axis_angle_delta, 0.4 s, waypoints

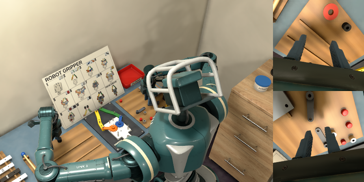R 414 -218 71, 0 -1 -100, -97 26 0, 28. L 479 337 108, 0 0 -100, 51 -86 0, 52. Base. Camera -429 694 1386, 51 -49 -71, -67 -74 3

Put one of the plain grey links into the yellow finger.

right position: -0.6 -4.6 -3.0; rotation: 0.01 0.00 -1.00 15.9
base: 0.0 0.0 0.0
